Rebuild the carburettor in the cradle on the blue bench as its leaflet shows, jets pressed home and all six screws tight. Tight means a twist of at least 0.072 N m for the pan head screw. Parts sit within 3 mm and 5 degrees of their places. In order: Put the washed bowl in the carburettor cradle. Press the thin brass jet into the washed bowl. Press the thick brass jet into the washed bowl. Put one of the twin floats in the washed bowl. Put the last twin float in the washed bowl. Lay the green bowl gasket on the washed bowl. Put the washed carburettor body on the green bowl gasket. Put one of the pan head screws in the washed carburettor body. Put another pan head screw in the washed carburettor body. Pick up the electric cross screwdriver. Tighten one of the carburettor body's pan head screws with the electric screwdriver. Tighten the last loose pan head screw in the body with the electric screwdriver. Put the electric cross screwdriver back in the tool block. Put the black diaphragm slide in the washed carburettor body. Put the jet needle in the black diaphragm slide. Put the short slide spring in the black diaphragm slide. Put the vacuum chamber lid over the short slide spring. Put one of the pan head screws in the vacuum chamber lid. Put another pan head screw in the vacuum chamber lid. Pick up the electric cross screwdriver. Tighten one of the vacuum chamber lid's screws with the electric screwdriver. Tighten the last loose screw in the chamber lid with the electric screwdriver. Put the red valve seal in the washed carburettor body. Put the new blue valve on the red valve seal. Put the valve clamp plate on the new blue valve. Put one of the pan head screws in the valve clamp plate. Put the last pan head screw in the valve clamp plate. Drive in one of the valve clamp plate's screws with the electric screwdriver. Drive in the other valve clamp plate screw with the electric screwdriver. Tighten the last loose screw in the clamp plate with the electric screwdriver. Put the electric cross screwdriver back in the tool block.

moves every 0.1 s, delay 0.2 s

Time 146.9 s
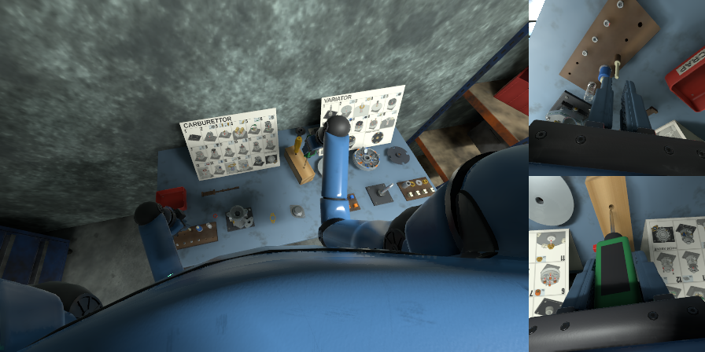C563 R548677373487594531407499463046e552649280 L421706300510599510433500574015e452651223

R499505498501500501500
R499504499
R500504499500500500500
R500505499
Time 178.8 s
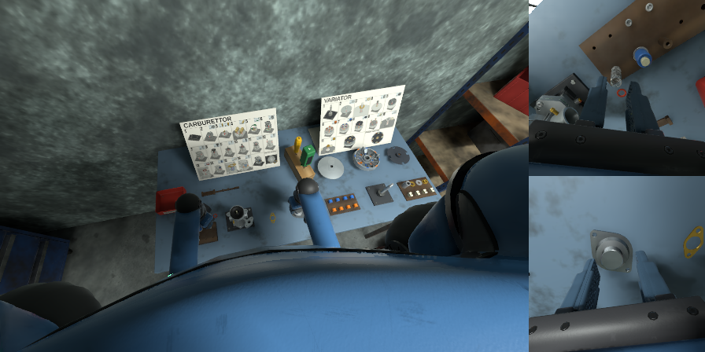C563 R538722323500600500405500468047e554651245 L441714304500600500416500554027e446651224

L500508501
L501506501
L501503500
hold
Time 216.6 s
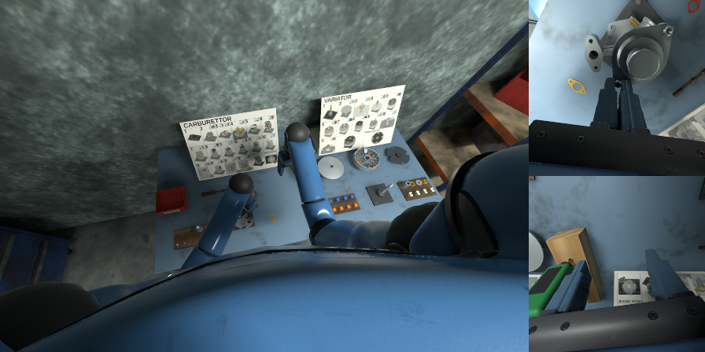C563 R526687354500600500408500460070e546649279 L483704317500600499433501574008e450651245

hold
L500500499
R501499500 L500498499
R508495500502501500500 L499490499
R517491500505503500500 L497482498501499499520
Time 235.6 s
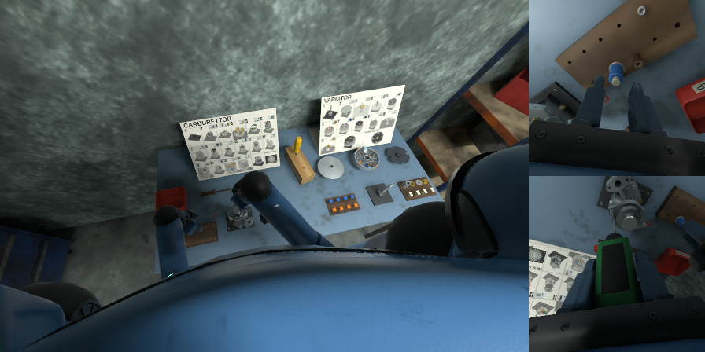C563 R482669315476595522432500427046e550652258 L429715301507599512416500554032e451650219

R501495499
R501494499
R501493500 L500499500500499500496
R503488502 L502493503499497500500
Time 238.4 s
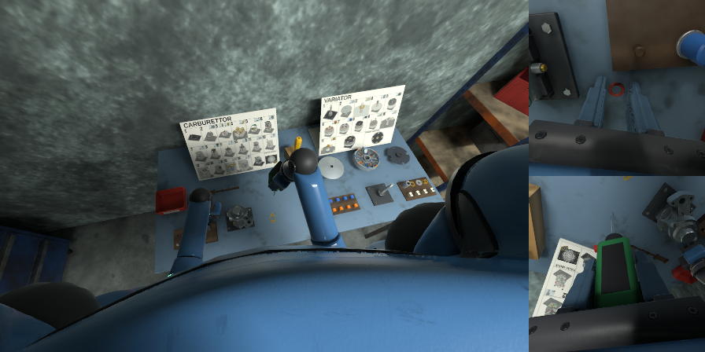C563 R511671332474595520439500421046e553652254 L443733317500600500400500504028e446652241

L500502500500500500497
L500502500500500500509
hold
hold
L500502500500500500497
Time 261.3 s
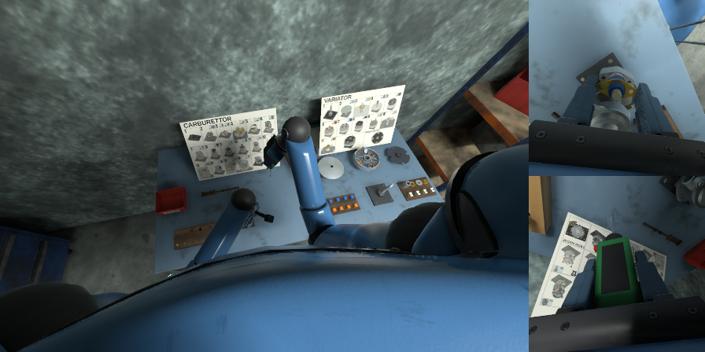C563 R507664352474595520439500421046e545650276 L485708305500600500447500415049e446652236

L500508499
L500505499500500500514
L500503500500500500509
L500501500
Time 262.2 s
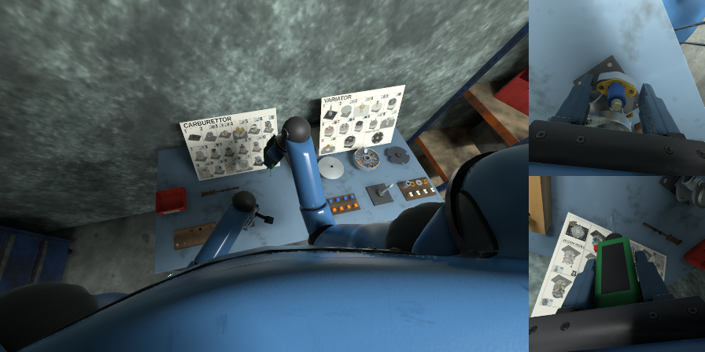C563 R507664352474595520439500421046e545650276 L485712306500600500447500415058e446652236

L499481498
L496476496500502500500
L492477492499504500462
L481483487498508499500
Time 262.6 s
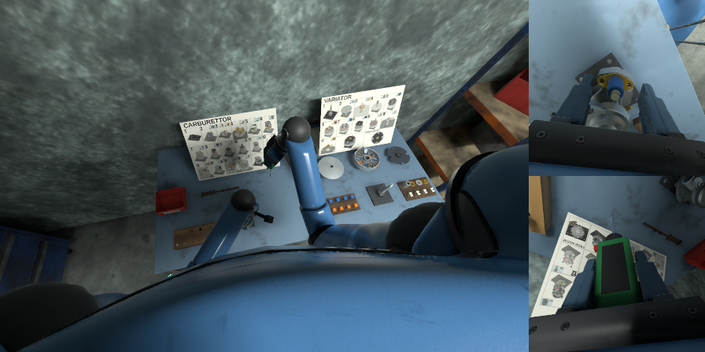C563 R507664352474595520439500421046e545650276 L484706305500600500447500415058e445652235

L469490482497513499500
L460497482498515499500
L455503485498515499500
L453507488499515500500
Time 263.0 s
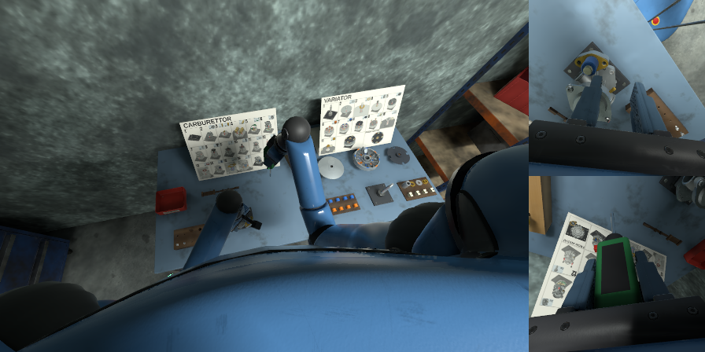C563 R507664352474595520439500421046e545650276 L471699298502600497432499427023e442651225

L452510490500515500500
L452512491501515500500
L452512492501515501500
L452514493501515501500
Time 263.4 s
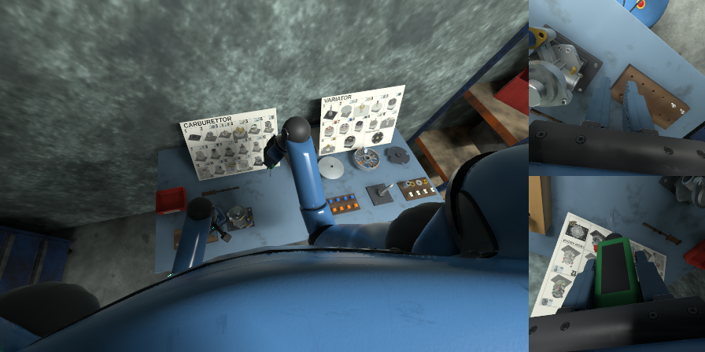C563 R507664352474595520439500421046e545650276 L453703293502600496419500442020e443650217

L452516493502515501500
L455517493502514501500
L458517494501513502500
L464516496501511502500
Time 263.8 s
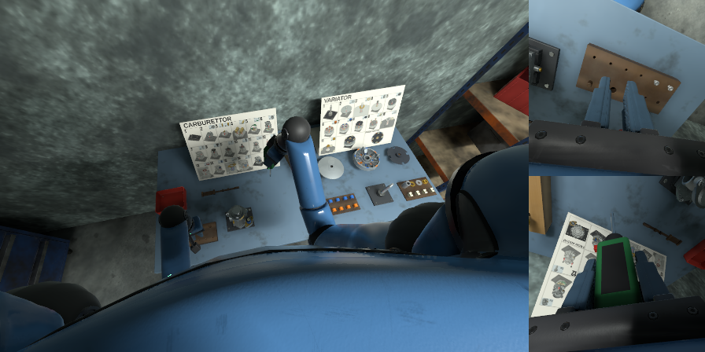C563 R507664352474595520439500421046e545650276 L432709290502600498408501462020e451649214

L471516497502508502500
L480516498501505501500
L488514499500503501500
L494508500
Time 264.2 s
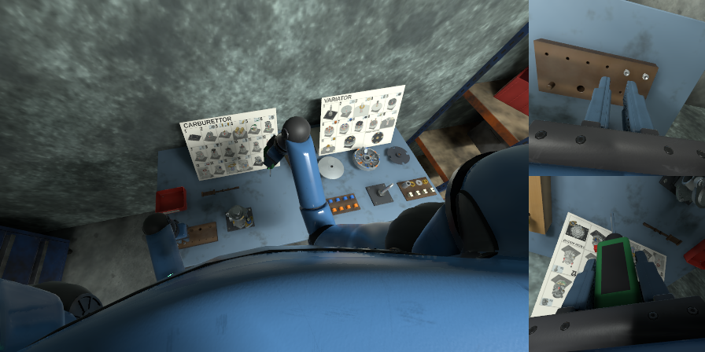C563 R507664352474595520439500421046e545650276 L417717288501600500403501477020e455650219

L498502500501501501500
hold
L500499499500500500500
hold
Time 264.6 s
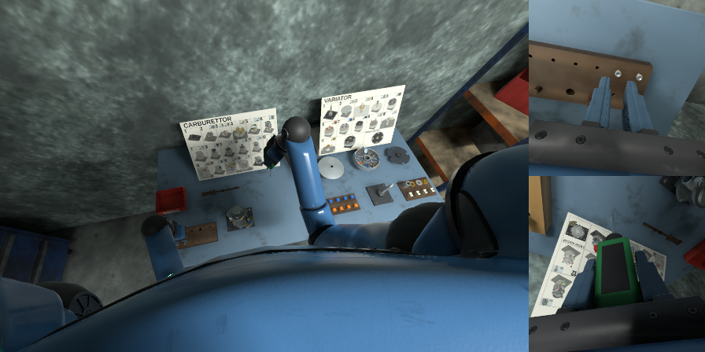C563 R507664352474595520439500421046e545650276 L415719288500600500402500479020e455650219

L500501500
L500506500
L500510500
L500512500
L500511501
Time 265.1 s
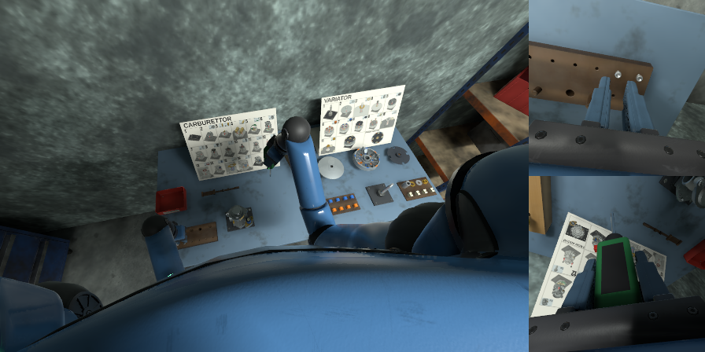C563 R507664352474595520439500421046e545650276 L415721288500600500402500479020e455650220

L500508501
L500506500
hold
hold
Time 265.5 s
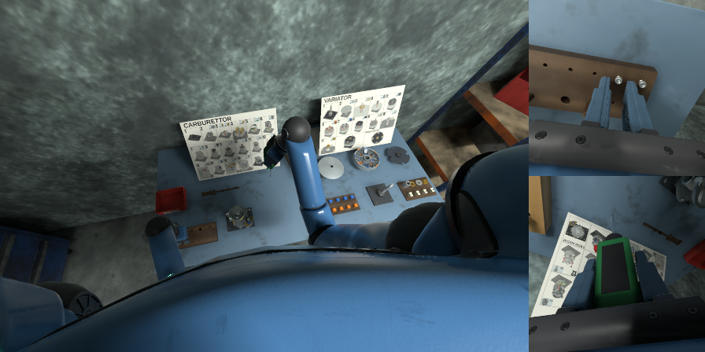C563 R507664352474595520439500421046e545650276 L415725288500600500402500479020e454650220

L500499500500500500481
hold
L500500500
hold
hold
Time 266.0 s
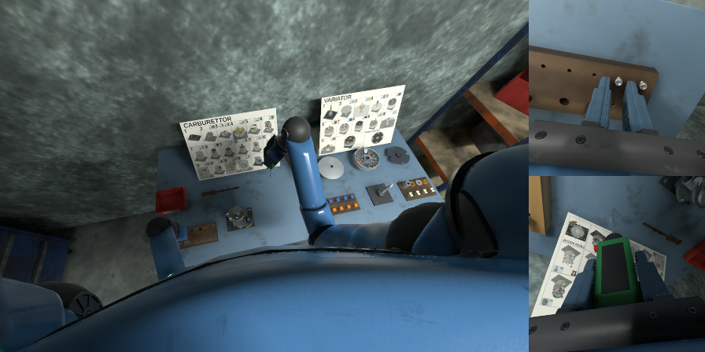C563 R507664352474595520439500421046e545650276 L415726288500600500402500479014e454650221

hold
L500499499
L500495499
L501492499
L501490500
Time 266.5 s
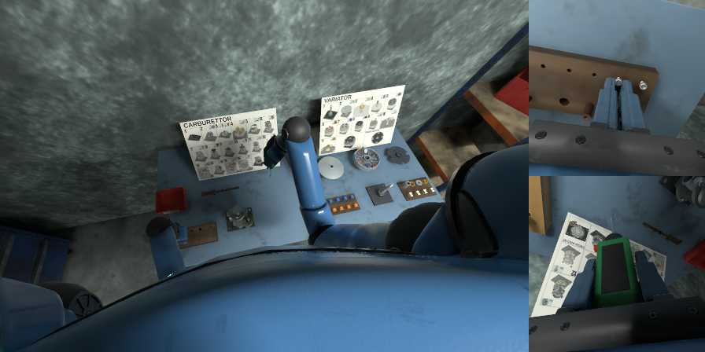C563 R507664352474595520439500421046e545650276 L415726288500600500402500479008e454650220

L500490499
hold
L500498500
hold
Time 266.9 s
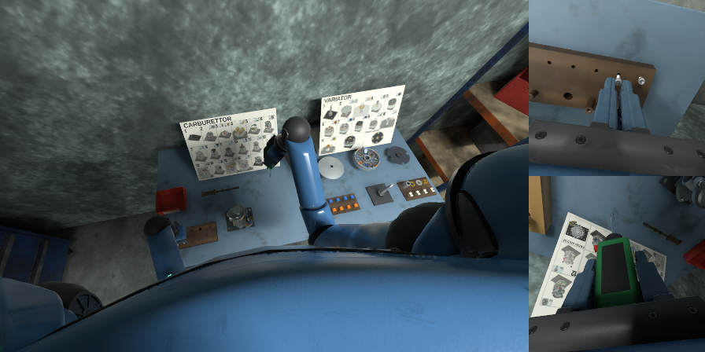C563 R507664352474595520439500421046e545650276 L415722288500600500402500479008e455650220

L500500500
L501499500
L507494500500502500500
L515488501499504499500
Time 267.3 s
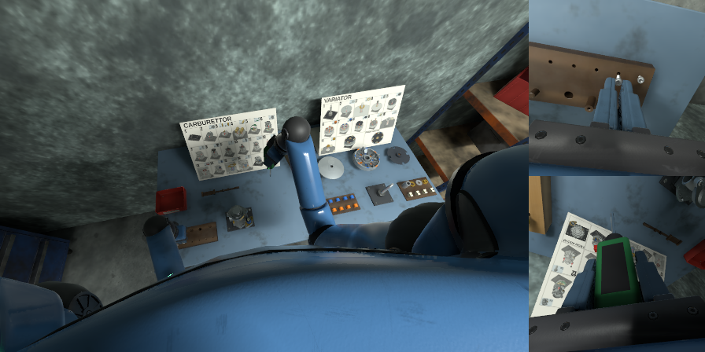C563 R507664352474595520439500421046e545650276 L415722288500600500402500479008e455650220

L525485503499507499500
L533484506500509498500
L539483507500512497500
L544482508499514497500
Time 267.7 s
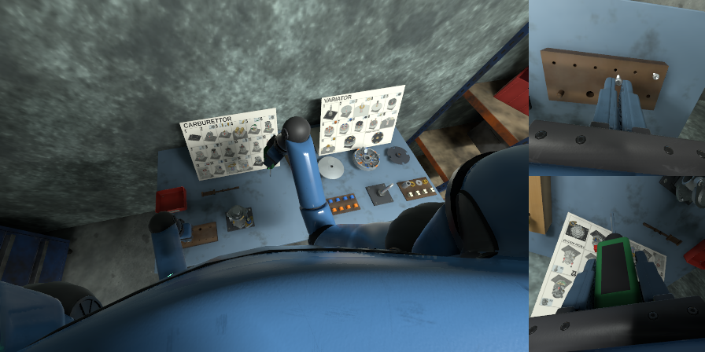C563 R507664352475595520439500421046e545650276 L426715290501600499401501489008e453649216

L545480509499515497500
L544479511500516497500
L545478512501517498500
L545478514501517498500
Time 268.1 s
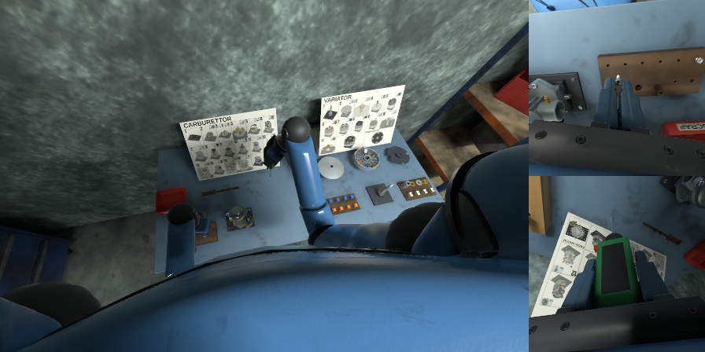C563 R507664352475595520439500421046e545650276 L445707294504600498401504512008e447650216

L544480516501516499500
L544482517501515499500
L545486518501514500500
L544492520501513501500
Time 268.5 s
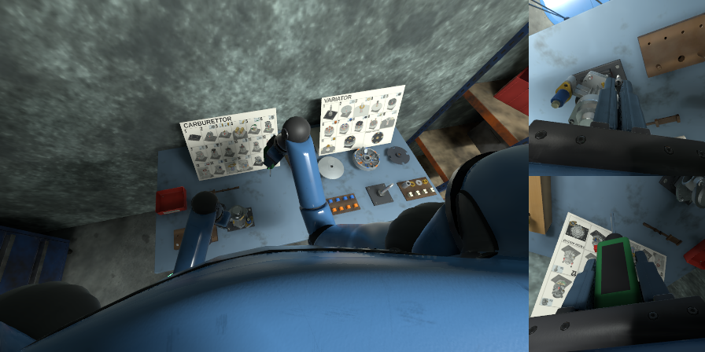C563 R507664352475595520439500421046e545650276 L463699300504600498406504533008e443651222

L542499520501511500500
L539505519501509500500
L528514515501506500500
L516520510501503500500
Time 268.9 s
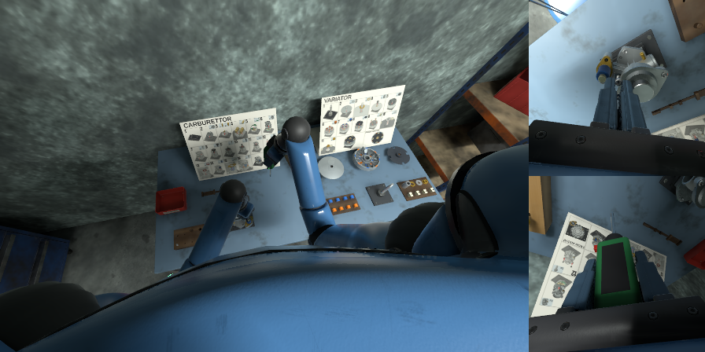C563 R507664352475595520439500421046e545650276 L481697308502600499413502550008e446652236

L507520504
L502517501
L500509500
L499502500
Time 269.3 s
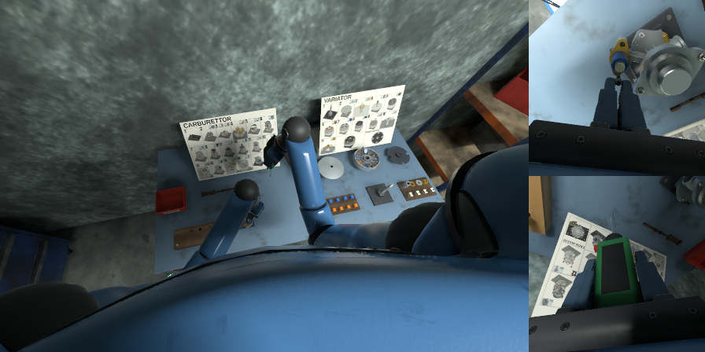C563 R507664352474595520439500421046e545650276 L488706312502600500416502554008e449651242

hold
hold
L501500499
L502501498
L501502498
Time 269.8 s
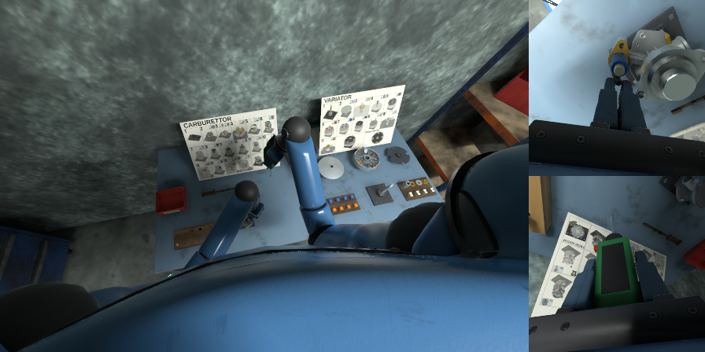C563 R507664352474595520439500421046e545650276 L488707312502600500416502554008e449651242

L500502499
L500502499
L500502500
L500502500
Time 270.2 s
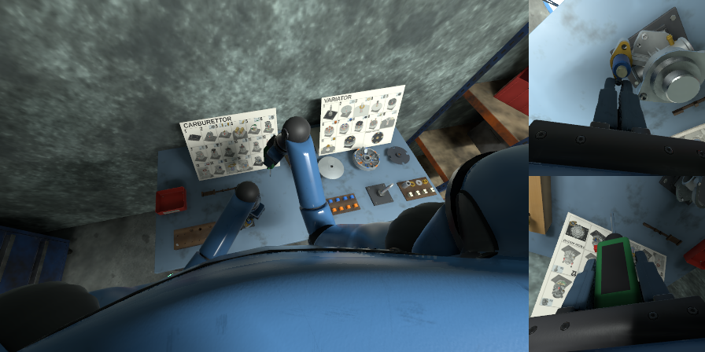C563 R507664352474595520439500421046e545650276 L488707312502600500416502554008e449652242

L500502500
hold
hold
hold
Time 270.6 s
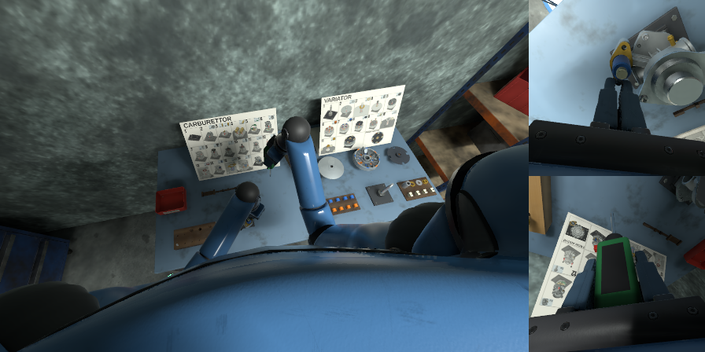C563 R507664352474595520439500421046e545650276 L488709312502600500416502554008e449651242

hold
L501501499
L501502499500500501500
L500502499
L500502499
L501502499
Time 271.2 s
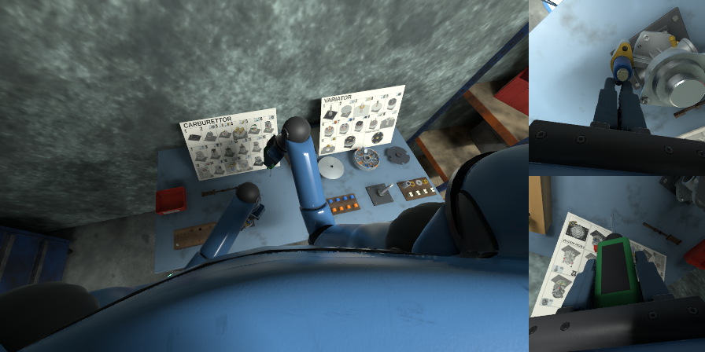C563 R507664352474595520439500421046e545650276 L489709312501600500416501554008e449651242

L501502499
L500502499
hold
hold
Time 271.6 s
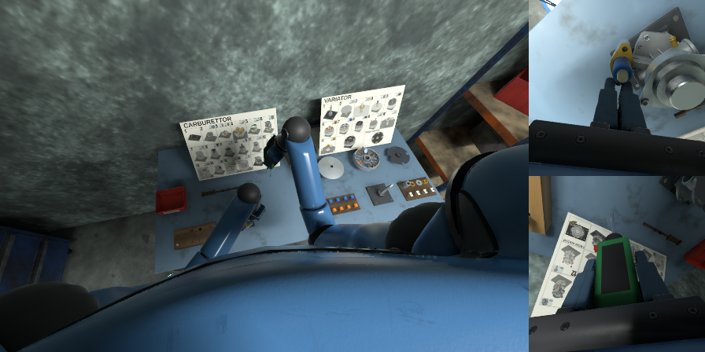C563 R507664352474595520439500421046e545650276 L489710311501600500416501554008e449652242

L501500499500500500515
L501500499500500500504
hold
hold
L500498500
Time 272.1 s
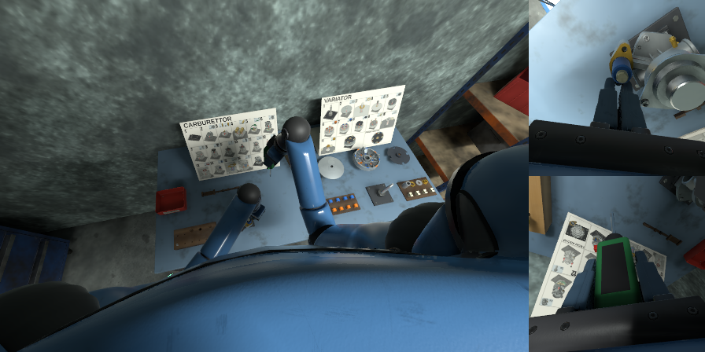C563 R507664352474595520439500421046e545650276 L489710311501600500416500554009e449651242

L499489500
L499480499
L498476497500501500500
L494476494499502500507
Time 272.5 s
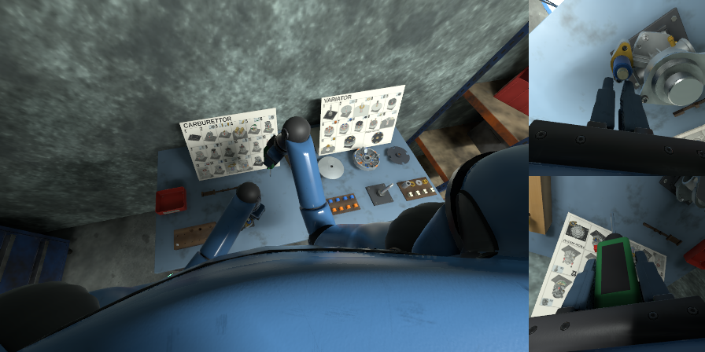C563 R507664352474595520439500421046e545650276 L488707311501600500416501554012e449651242

L482482486497504501500
L470490479496507502500
L461497476495509502500
L455502476495511502500
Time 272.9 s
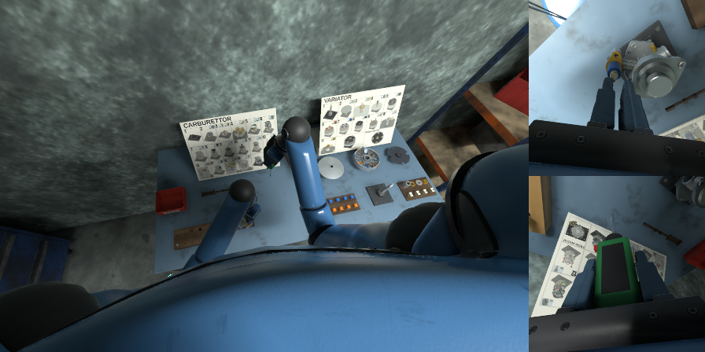C563 R507664352474595520439500421046e544650276 L483698307500600497419502558012e447652239

L452507479496513501500
L450510483497514500500
L450512487498514500500
L450513488499514500500
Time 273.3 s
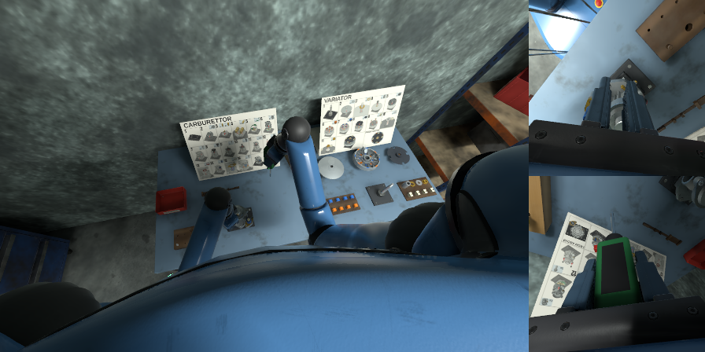C563 R507664352474595520439500421046e545650276 L460700296498600491432506573019e443651225

L450515490500515500500
L451515491501515499500
L451515491503514499500
L450515491504514499500
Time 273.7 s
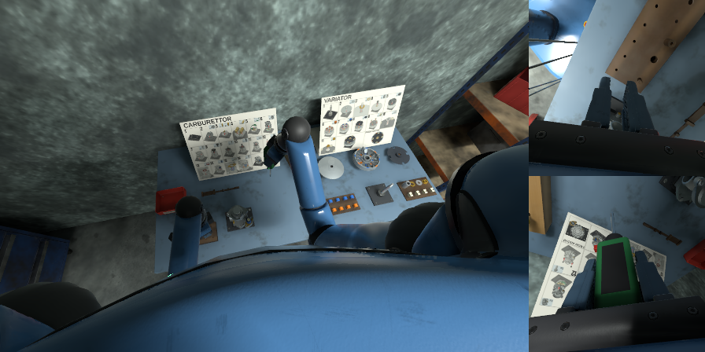C563 R507664352474595520439500421046e545650276 L438707291498600491450507587019e448650217

L451515488503513499500
L454515487504512500500
L460514489504511500500
L468513490503508500500
